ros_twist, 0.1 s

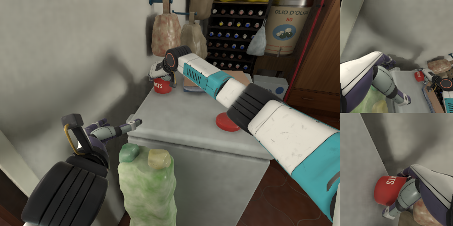R 817 -315 47, 47 -44 -77, 68 73 -1, 93, tips 15 -10 122, 21 103 119, 4 105 123, -13 106 119, -28 102 98. L 494 -62 127, 57 -80 -16, -73 -59 34, 93, tips 15 10 122, 21 -103 119, 4 -105 123, -13 -106 119, -28 -101 98. Camera 148 -37 393, 73 -34 -59, -43 -90 0

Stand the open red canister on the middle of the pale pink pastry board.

right_twist: {linear: {x: 0.000, y: 0.000, z: 0.000}, angular: {x: 0.00, y: 0.00, z: 0.00}}
right_gripper: {position: 0.093}
right_thumb: {thumb_x: 0.000, thumb_y: 0.025, thumb_z: 0.000}
right_index: {index_x: 0.000, index_y: -0.024, index_z: 0.010}
right_middle: {middle_x: 0.000, middle_y: -0.025, middle_z: 0.000}
right_ring: {ring_x: 0.000, ring_y: 0.000, ring_z: 0.000}
right_little: {little_x: 0.000, little_y: -0.020, little_z: 0.015}
left_twist: {linear: {x: 0.000, y: 0.000, z: 0.000}, angular: {x: 0.00, y: 0.00, z: 0.00}}
left_gripper: {position: 0.093}
left_thumb: {thumb_x: 0.000, thumb_y: 0.000, thumb_z: 0.000}
left_index: {index_x: 0.000, index_y: 0.000, index_z: 0.000}
left_middle: {middle_x: 0.000, middle_y: 0.000, middle_z: 0.000}
left_ring: {ring_x: 0.000, ring_y: 0.000, ring_z: 0.000}
left_little: {little_x: 0.000, little_y: 0.000, little_z: 0.000}
